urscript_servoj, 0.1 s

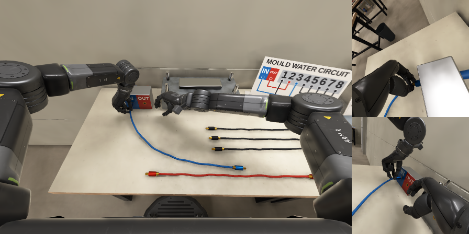R joints 75 28 -98 93 -136 19 -124, 496 69 91, 4 47 -88, 73 60 34, 34, tips 14 23 125, 24 71 125, 6 72 125, -10 40 66, -21 39 60. L joints 91 28 -114 71 -92 87 -28, 532 242 57, 9 -24 -97, 30 -92 26, 2, tips 9 -36 125, 22 -52 126, 3 -56 127, -10 -42 59, -21 -41 54. Torso joints 365. Base. Head 0 52. Camera 66 1 590, 61 0 -79, 0 -100 0
servoj([1.3004, 0.4836, -1.7128, 1.6245, -2.3750, 0.3239, -2.1557]) # right
rq_move(166) # right
set_thumb([0.014, 0.023, 0.125]) # right
set_index([0.024, 0.071, 0.125]) # right
set_middle([0.006, 0.072, 0.125]) # right
set_ring([-0.010, 0.040, 0.066]) # right
set_little([-0.021, 0.039, 0.060]) # right
servoj([1.5887, 0.4842, -1.9880, 1.2393, -1.6126, 1.5227, -0.4864]) # left
rq_move(248) # left
set_thumb([0.009, -0.036, 0.125]) # left
set_index([0.022, -0.052, 0.126]) # left
set_middle([0.003, -0.056, 0.127]) # left
set_ring([-0.010, -0.042, 0.059]) # left
set_little([-0.021, -0.041, 0.054]) # left
set_torso([0.365])
set_base([0.000, 0.000, 0.0000])
set_head([-0.0007, 0.9090])

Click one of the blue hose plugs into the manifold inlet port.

servoj([1.3023, 0.4822, -1.7158, 1.6207, -2.3709, 0.3206, -2.1573]) # right
set_thumb([0.015, 0.023, 0.125]) # right
set_index([0.024, 0.072, 0.126]) # right
set_middle([0.006, 0.071, 0.126]) # right
servoj([1.5878, 0.4760, -1.9864, 1.2201, -1.6198, 1.5138, -0.4924]) # left
rq_move(255) # left
set_thumb([0.018, -0.069, 0.111]) # left
set_index([0.020, -0.036, 0.119]) # left
set_middle([0.005, -0.039, 0.118]) # left
set_base([0.000, 0.000, 0.0004])
